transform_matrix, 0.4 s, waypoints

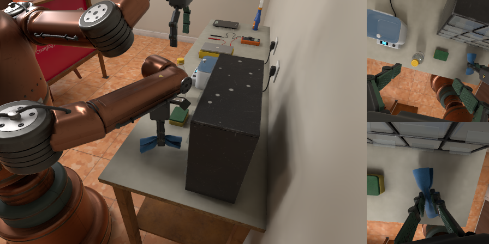R 560 178 871, 0 0 -100, 35 -94 0, 18. L 531 466 1121, 0 0 -100, 0 -100 0, 138. Camera 776 -331 1434, -20 73 -66, 96 29 4
right matrix: 0.938 0.348 -0.001 0.560 0.348 -0.938 -0.005 0.178 -0.002 0.004 -1.000 0.871; gripper: 0.018
left matrix: 1.000 0.000 -0.001 0.531 0.000 -1.000 0.000 0.466 -0.001 0.000 -1.000 1.121; gripper: 0.138

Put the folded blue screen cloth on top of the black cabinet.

right matrix: 0.997 -0.080 -0.003 0.558 -0.080 -0.997 -0.006 0.112 -0.003 0.006 -1.000 0.933; gripper: 0.017
left matrix: 1.000 -0.001 -0.001 0.531 -0.001 -1.000 0.000 0.467 -0.001 0.000 -1.000 1.121
